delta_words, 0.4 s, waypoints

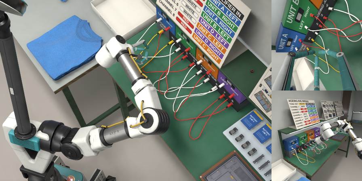R -100 1702 1091, 50 69 52, -56 72 -41, 14, tips 0 -13 199, 12 7 200, -12 7 199. Base. Camera 1829, -8 89 46, 100 9 0

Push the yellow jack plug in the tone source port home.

R left 4 up 24 near 26 tipnear 1 open 1i500500500m500500500 B500500500
